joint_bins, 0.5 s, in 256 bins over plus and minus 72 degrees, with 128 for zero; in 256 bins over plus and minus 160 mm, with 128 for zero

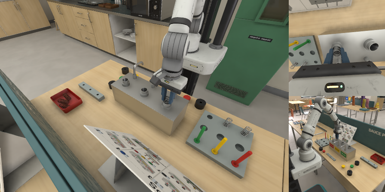R joints -17 33 106 0 41 17, 554 155 169, 0 0 -100, 0 -100 0, 23. Torso joints 580. Base. Camera 903 322 556, -55 -46 -70, -63 78 -2

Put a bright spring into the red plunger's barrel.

128 128 128 128 128 128 98 128 128 128 128
